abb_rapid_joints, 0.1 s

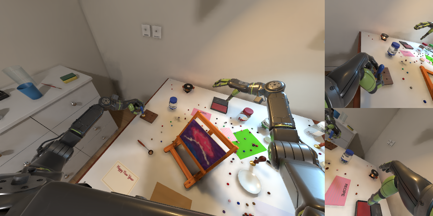R joints 54 28 -13 51 88 -73 -67, 659 -249 167, 28 41 -87, 48 73 50, 96, tips 15 -12 123, 21 106 124, 4 106 125, -13 107 122, -28 104 102. L joints 27 43 -25 77 104 -56 -4, 521 212 61, -18 -79 -59, -97 23 -1, 3, tips 18 -33 107, 19 -58 107, 7 -45 66, -10 -42 59, -21 -40 54. Torso joints 388. Base. Head 10 48. Camera 101 14 593, 66 12 -74, 17 -98 0
T_ROB_R: MoveAbsJ [54.2,27.8,-13.3,50.8,87.8,-72.9,-67.1], vmax, fine, tool0;
T_ROB_R: g_MoveTo 96.0;
T_ROB_R: Set_thumb [15.0,-12.0,123.1];
T_ROB_R: Set_index [21.1,105.7,124.2];
T_ROB_R: Set_middle [3.9,106.2,125.3];
T_ROB_R: Set_ring [-12.5,106.7,121.6];
T_ROB_R: Set_little [-28.2,104.4,102.2];
T_ROB_L: MoveAbsJ [26.7,42.9,-25.3,77.3,103.9,-56.0,-3.9], vmax, fine, tool0;
T_ROB_L: g_MoveTo 3.4;
T_ROB_L: Set_thumb [17.8,-33.1,106.5];
T_ROB_L: Set_index [18.6,-58.4,107.5];
T_ROB_L: Set_middle [6.6,-44.7,66.0];
T_ROB_L: Set_ring [-9.7,-41.8,59.1];
T_ROB_L: Set_little [-21.1,-40.4,53.6];
Set_torso [388.1];
Set_base [0.0,0.0,0.0];
Set_head [9.9,48.0];

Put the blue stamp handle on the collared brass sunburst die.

T_ROB_R: Set_thumb [14.9,-11.9,123.1];
T_ROB_R: Set_ring [-12.6,106.7,121.6];
T_ROB_L: MoveAbsJ [26.6,42.9,-25.3,77.2,103.8,-56.0,-4.0], vmax, fine, tool0;
T_ROB_L: g_MoveTo 2.2;
T_ROB_L: Set_thumb [16.8,-33.1,106.5];
T_ROB_L: Set_index [18.6,-58.4,108.5];
T_ROB_L: Set_middle [6.6,-44.7,66.1];
T_ROB_L: Set_ring [-9.7,-41.9,59.1];
T_ROB_L: Set_little [-20.8,-40.4,53.8];
Set_base [0.1,0.0,0.0];
Set_head [9.9,47.9];
